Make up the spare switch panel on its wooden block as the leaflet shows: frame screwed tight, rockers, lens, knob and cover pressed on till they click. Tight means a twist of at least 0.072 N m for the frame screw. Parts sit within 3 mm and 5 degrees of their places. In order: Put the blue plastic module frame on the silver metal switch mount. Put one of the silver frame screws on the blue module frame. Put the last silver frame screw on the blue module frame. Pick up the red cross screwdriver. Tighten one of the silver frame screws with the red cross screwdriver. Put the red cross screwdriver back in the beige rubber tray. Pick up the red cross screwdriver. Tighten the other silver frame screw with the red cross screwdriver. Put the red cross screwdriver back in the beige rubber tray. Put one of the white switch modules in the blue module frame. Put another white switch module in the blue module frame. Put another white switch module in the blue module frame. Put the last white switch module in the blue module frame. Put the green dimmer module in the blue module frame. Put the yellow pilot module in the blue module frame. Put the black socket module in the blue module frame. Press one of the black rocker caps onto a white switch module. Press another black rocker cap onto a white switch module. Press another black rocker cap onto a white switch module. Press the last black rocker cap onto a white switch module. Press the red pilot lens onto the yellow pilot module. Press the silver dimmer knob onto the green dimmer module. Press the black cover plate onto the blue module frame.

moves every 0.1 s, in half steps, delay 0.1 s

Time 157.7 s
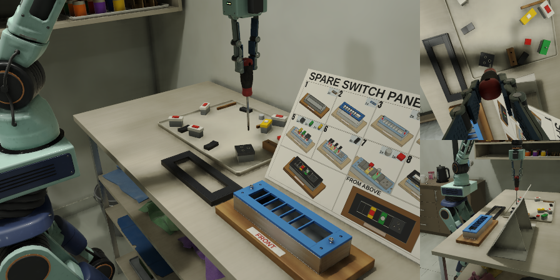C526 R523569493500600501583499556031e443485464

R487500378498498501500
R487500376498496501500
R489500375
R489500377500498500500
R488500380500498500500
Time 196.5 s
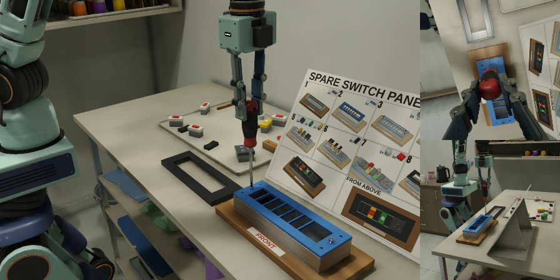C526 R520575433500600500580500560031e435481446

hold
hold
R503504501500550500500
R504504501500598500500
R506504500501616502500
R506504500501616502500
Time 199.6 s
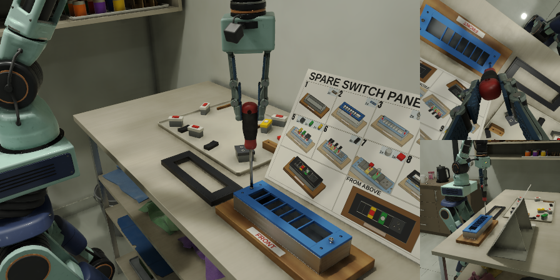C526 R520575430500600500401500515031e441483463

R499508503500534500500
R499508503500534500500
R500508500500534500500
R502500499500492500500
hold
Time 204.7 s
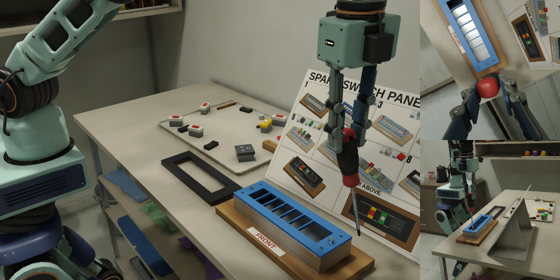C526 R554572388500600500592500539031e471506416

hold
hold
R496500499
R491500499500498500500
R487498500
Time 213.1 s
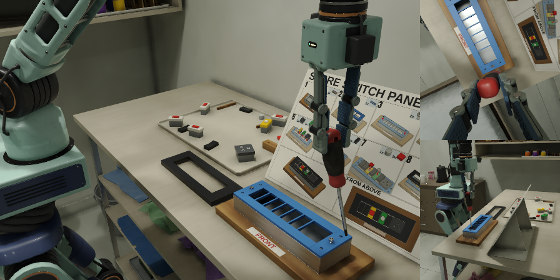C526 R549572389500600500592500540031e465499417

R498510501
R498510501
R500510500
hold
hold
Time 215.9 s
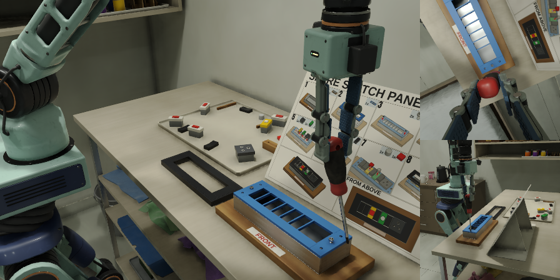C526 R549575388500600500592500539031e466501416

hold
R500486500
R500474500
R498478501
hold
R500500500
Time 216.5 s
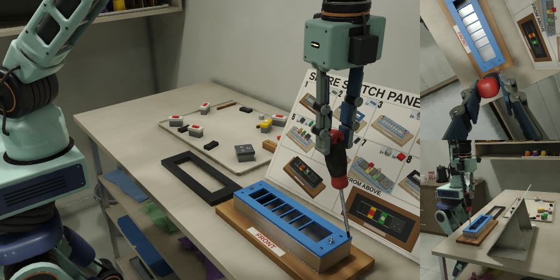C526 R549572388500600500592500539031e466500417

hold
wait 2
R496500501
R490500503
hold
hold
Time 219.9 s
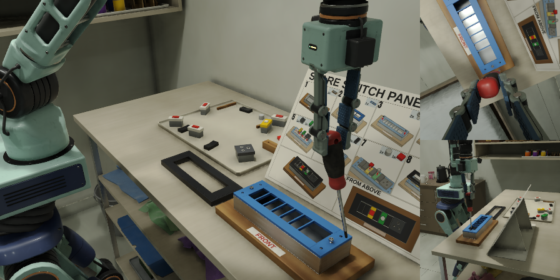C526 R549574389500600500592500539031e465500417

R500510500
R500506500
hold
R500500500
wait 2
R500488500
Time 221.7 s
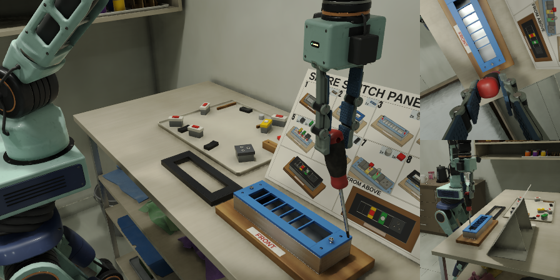C526 R549572388500600500592500539031e466500416

R500506500
R500508500
R500510500
R500512500
R500510500
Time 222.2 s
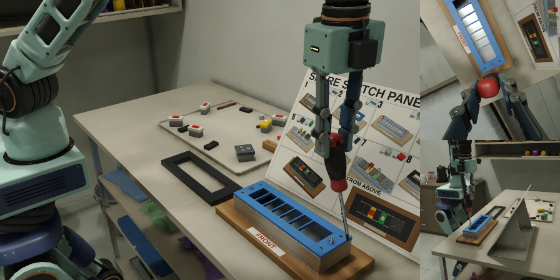C526 R549574388500600500592500539031e466501416

R500506500
hold
hold
hold
R500486500
R500474500
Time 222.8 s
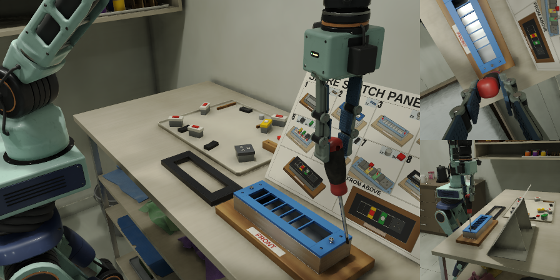C526 R549576388500600500592500539031e466501416

R498478501
hold
hold
hold
hold
R496500501
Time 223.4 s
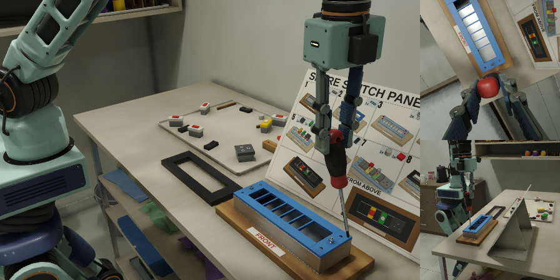C526 R549572388500600500592500539031e466500417

R492500502
R492500502
hold
R500502500
R500504500
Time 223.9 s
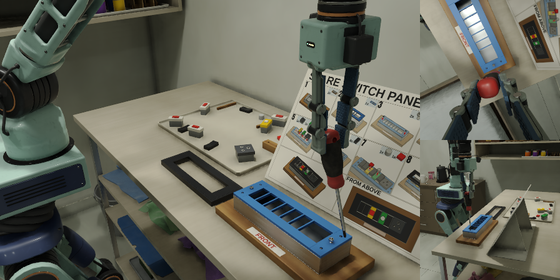C526 R548572388500600500592500539031e464499417

R500506500
R500510500
R500512500
R500512500
R500508500
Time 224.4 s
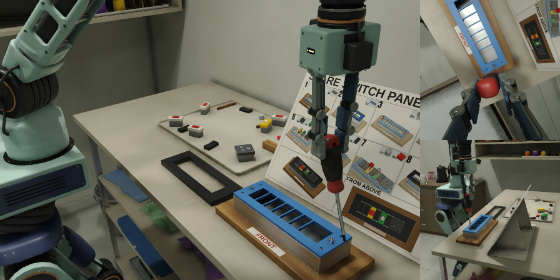C526 R548575388500600500592500539031e465499417

R500504500
hold
hold
R500486500
R500474500
R500480500
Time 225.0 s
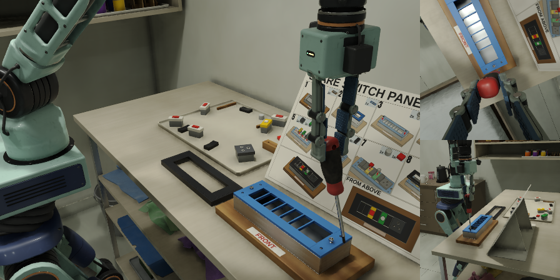C526 R548575388500600500592500539031e465499417

hold
R500500500
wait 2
R503498501
R506498504
R506498506
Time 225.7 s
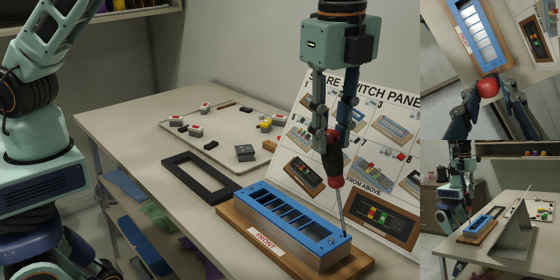C526 R548572388500600500592500539031e465499417

R504500505
hold
R499502498
R499504498
R500508500
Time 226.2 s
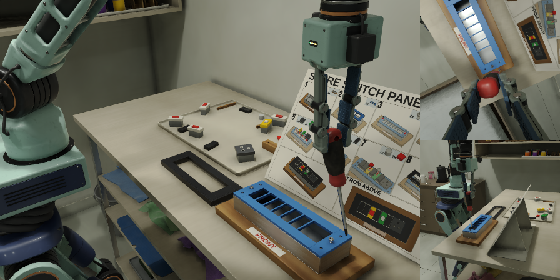C526 R549572389500600500592500539031e465500417

R500510500
R500510500
R500510500
R500508500
R500504500
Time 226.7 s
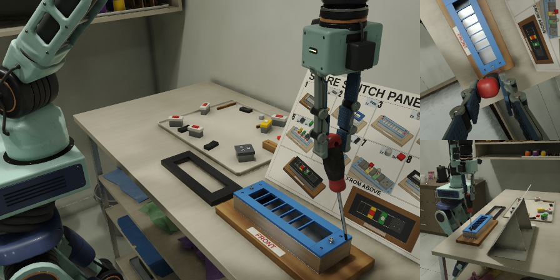C526 R549575389500600500592500539031e466500417

hold
hold
R500486500
R500474500
R500478500
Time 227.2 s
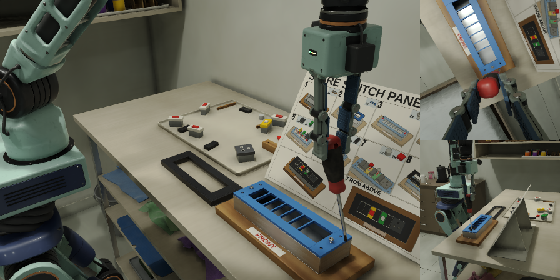C526 R549575389500600500592500539031e465500417

hold
hold
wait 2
R499500498
R500500494502498499500
R499500492
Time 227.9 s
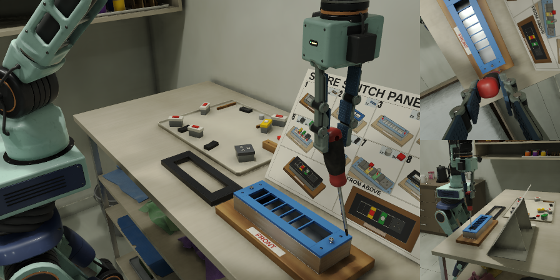C526 R549572389500600500592500539031e465500417

R500500494500500500500
R499502498
R500504500
R500504500
R500506500
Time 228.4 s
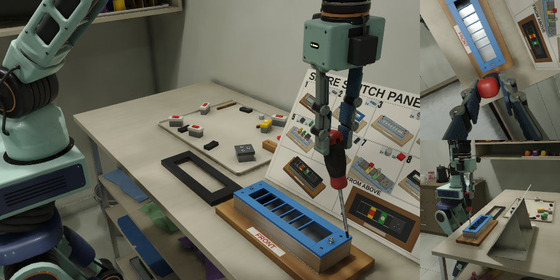C526 R549572388500600500592500540031e466500416

R501510502
R500512500
R500512500
hold
R500502500
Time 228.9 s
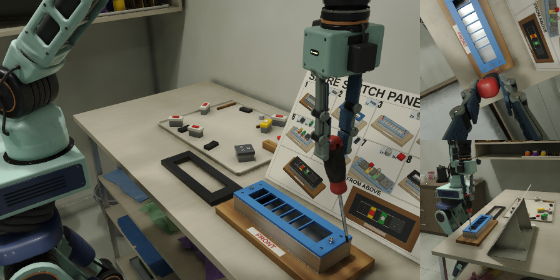C526 R549575388500600500592500540031e466500416

R500500500
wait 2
R486498490500502500500
R465496476500506500500
R446494463500510500500
R438494457500510500500
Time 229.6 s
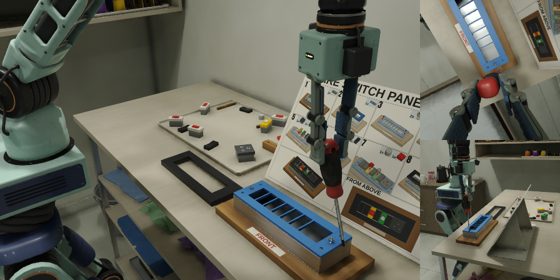C526 R546575386500600500592500538031e463498416

R438494457500510500500
R440494457500510500500
R443506460501510502500
R450526464501508502500
R467546475500506500500
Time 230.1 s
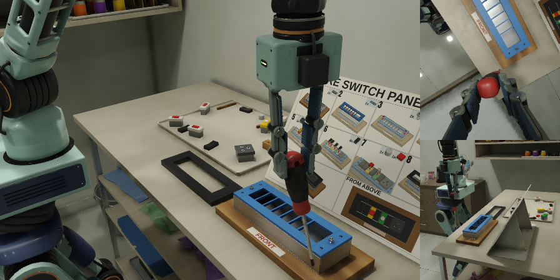C526 R529575374501600500596499529031e452490414

R484558489
R497560499
R501556502
R500538500
hold
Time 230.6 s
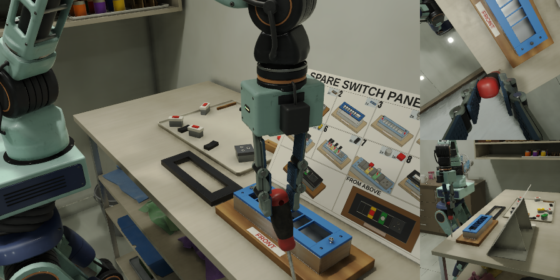C526 R525589371500600500596500526031e452490411

R500500500
hold
hold
R500502500
R500506500
R500508500
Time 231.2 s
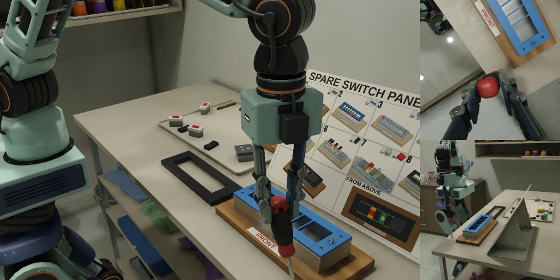C526 R525591371501600500596499526031e452491411

R500508500
R500500500
hold
hold
hold
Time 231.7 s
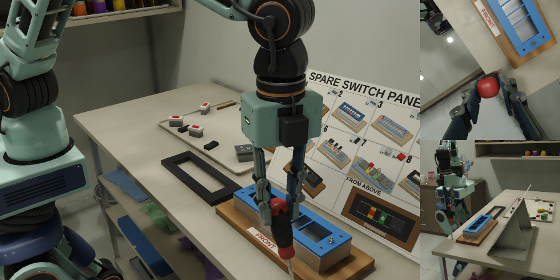C526 R525592371501600500596499526031e452491411

hold
hold
R500500500500500500508
R500502500
R505502496
R510500492
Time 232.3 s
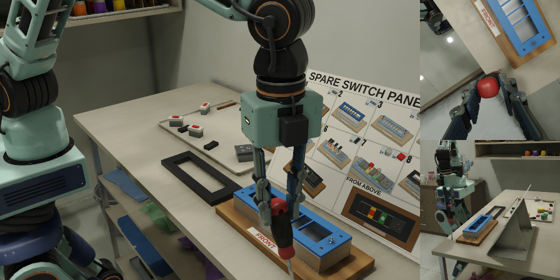C526 R525592371501600500596499526032e452491411

R517500488
R519498487
R523498486
R522496484
R520498485
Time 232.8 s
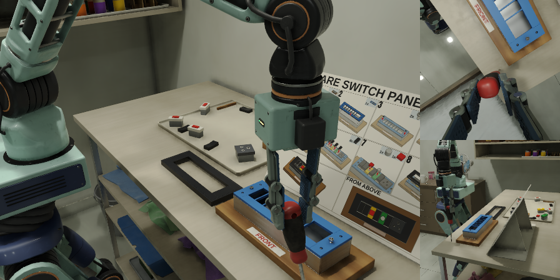C526 R530592367500600501596500526032e456495409

R517500488
R512498492
R509498495
hold
hold
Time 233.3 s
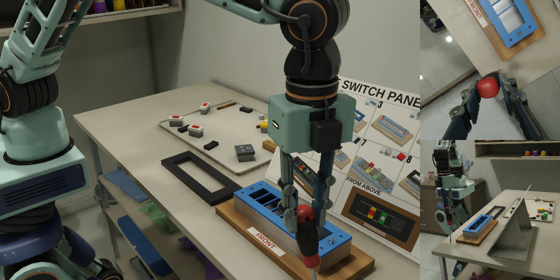C526 R533592365500600500596499526032e459499407

R500500500500500500490
hold
hold
hold
hold
hold
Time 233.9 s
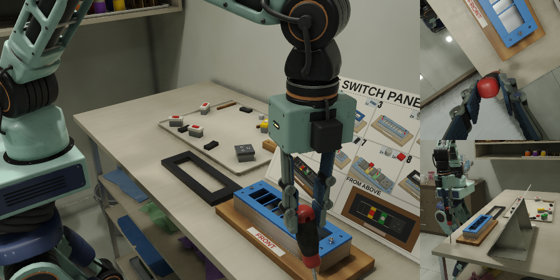C526 R533592365500600500596500526031e459499407

R500502500
R500504500
R500504500
R500504500500500500515
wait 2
R500504500
R500504500500500500503
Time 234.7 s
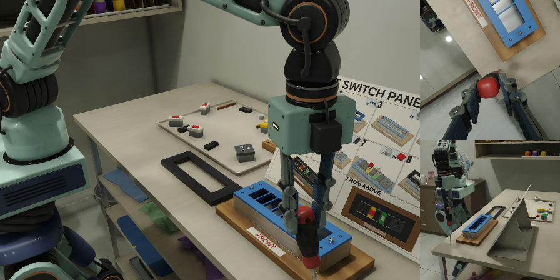C526 R533592365501600500596499526031e459499407

hold
hold
R500500500500500500497
hold
hold
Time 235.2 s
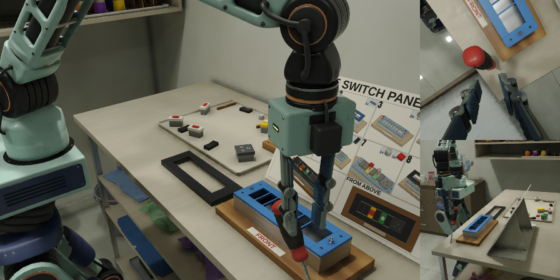C526 R533593365501600500596499526031e459499407

hold
hold
hold
hold
hold
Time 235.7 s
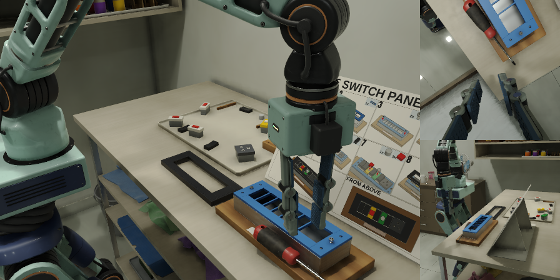C526 R533593365501600500596499526031e459499407

hold
R515522508500484500495
R533546517500468500500
R545560521498462501500
R545560521498460501500
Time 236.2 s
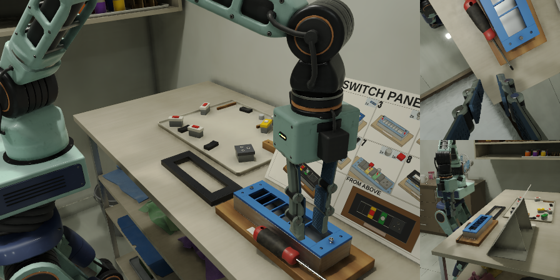C526 R537598367500600501593500538026e462502406

R540560519500462500500
R532562515500468500500
R520556508499480498500
R508546506
R503528501
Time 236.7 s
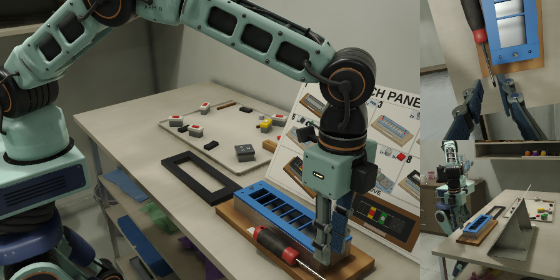C526 R546614371499600500577501564026e470514404

hold
hold
hold
R497520499
R497540499
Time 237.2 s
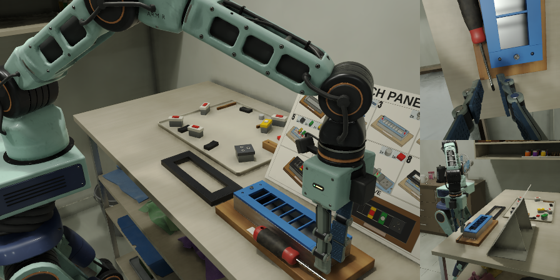C526 R546618371500600500577500564026e471515404

R498550501
R500544500
R498534501
R500520500
R500508500
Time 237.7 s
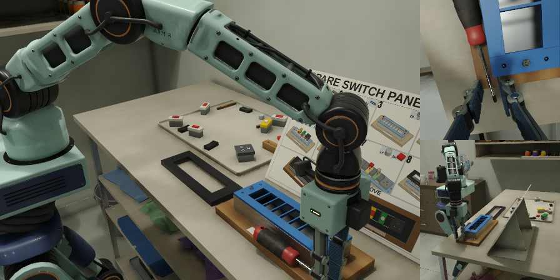C526 R546629371500600500577500564026e473519402

hold
R500500500500500500474
hold
hold
hold
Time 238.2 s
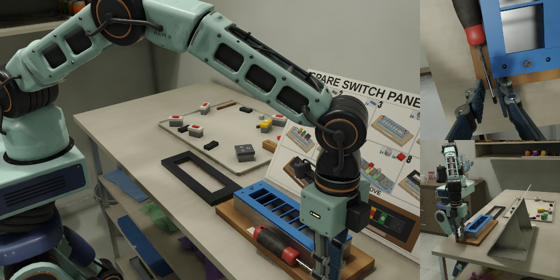C526 R546629371500600500577500564015e473520402

hold
hold
hold
hold
R497490499
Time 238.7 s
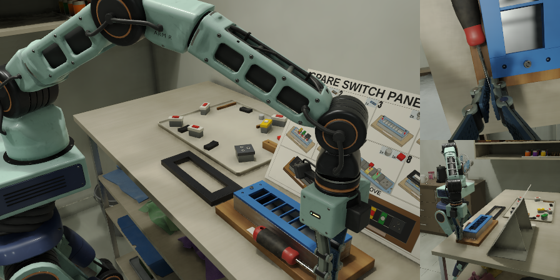C526 R546629371500600500577500564004e473520402

R497480499
R497474497
R497476497
R497486499
hold
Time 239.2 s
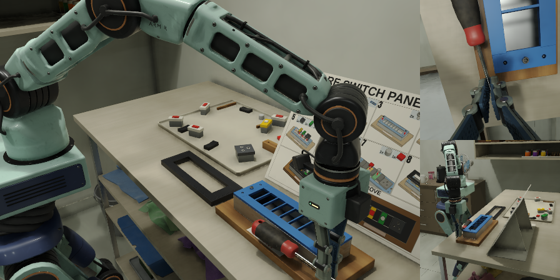C526 R545624371500600500577500564004e472517402

hold
R497472497
R492446501
R481440519
R471456541
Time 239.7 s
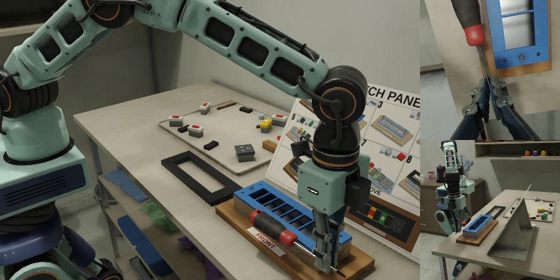C526 R544617371501600500577500564004e470513403

R462472565
R452486585
R449496596
R450498598
R449498596
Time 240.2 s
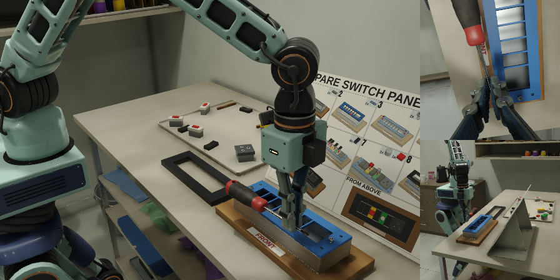C526 R532612391501600499577500564004e461497413

R448500593
R448500593
R448500597
R450498598
R456500598
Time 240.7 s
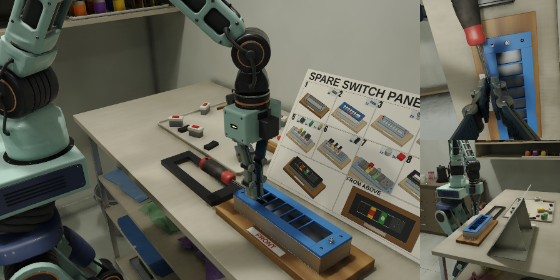C526 R518612417501600499577500564004e451486425

R461500601
R466500602
R475500603
R480500605
R487498607
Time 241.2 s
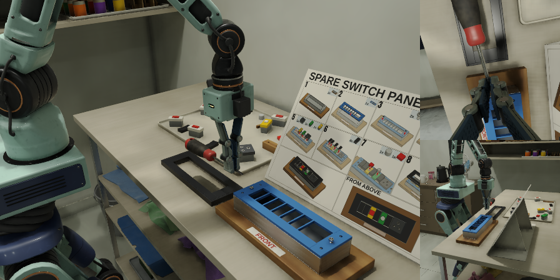C526 R509612445500600500577500563004e446481436

R493498607
R503500606503502501500
R509500606
R516500606
R520500605
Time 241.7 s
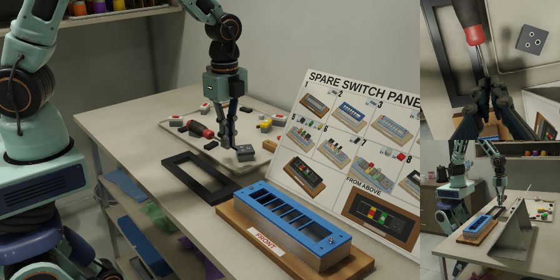C526 R509612474500600500578500563004e448482447

R523500604500502500500
R525498603
R524498606502502499500
R524500606e526534555
R525510601502502499500e527538556
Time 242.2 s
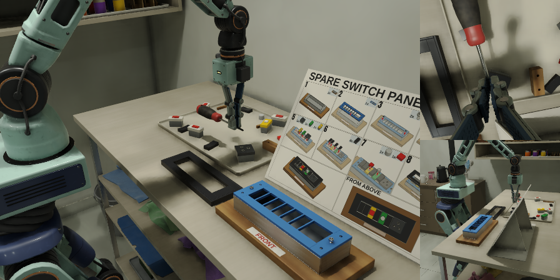C526 R515612502500600499579501562004e457489460

R522518594e528544554
R518530574
R513540553
R508550531504500499500
R505556515
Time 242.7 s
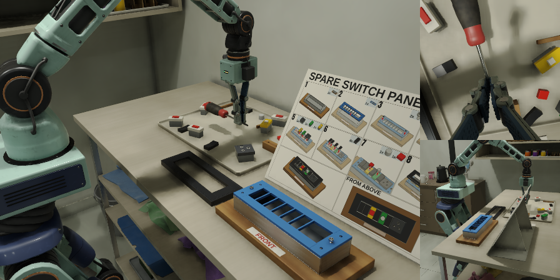C526 R520619523500600499579501561004e464501474

R504554505
R501546502
R498528501
hold
hold
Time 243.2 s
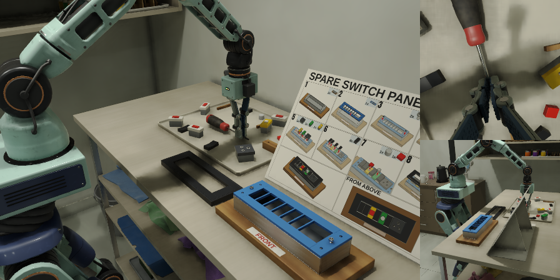C526 R521631524500600500579500561004e468507477

hold
R500500500
R502504499
R502508499
R502510499
R500510500
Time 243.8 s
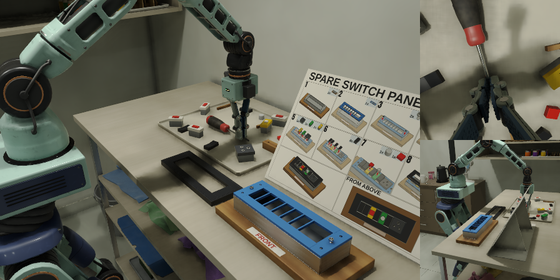C526 R521632524500600500579500561004e469508477

hold
hold
hold
R500500500500500500524
hold
hold
